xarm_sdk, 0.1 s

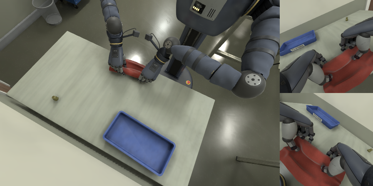R 465 -207 895, -9 20 -97, 92 38 0, 14, tips 15 27 124, 15 69 125, 6 43 71, -10 41 63, -21 39 57. L 443 -106 898, 1 -31 -95, -100 -5 0, 23, tips 15 -21 124, 15 -73 125, 6 -43 74, -10 -40 66, -22 -39 59. Camera 756 48 1536, -33 -16 -93, -54 84 5
right.set_servo_cartesian([464.6, -207.1, 895.3, -179.8, -12.9, 112.3])
right.set_gripper_position(127)
right.move_thumb(15.1, 26.6, 124.5)
right.move_index(15.2, 68.5, 125.5)
right.move_middle(6.2, 43.3, 70.7)
right.move_ring(-9.6, 40.9, 62.8)
right.move_little(-21.2, 39.2, 57.0)
left.set_servo_cartesian([443.3, -106.0, 898.3, 179.9, -18.1, -87.3])
left.set_gripper_position(201)
left.move_thumb(14.8, -20.6, 124.1)
left.move_index(14.7, -73.3, 125.2)
left.move_middle(6.4, -43.4, 74.2)
left.move_ring(-9.5, -39.7, 66.3)
left.move_little(-21.7, -39.3, 59.5)

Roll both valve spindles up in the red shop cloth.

right.set_servo_cartesian([464.4, -207.1, 895.4, -179.8, -12.9, 112.4])
right.set_gripper_position(110)
right.move_thumb(15.2, 27.7, 124.3)
right.move_index(15.3, 66.3, 125.4)
right.move_middle(6.2, 43.4, 72.3)
right.move_ring(-9.6, 41.0, 63.5)
right.move_little(-21.5, 39.4, 57.5)
left.set_gripper_position(203)
left.move_thumb(14.7, -20.8, 124.1)
left.move_index(14.6, -72.8, 125.2)
left.move_middle(6.4, -43.4, 74.3)
left.move_ring(-9.5, -39.7, 66.4)
left.move_little(-21.5, -39.3, 59.5)
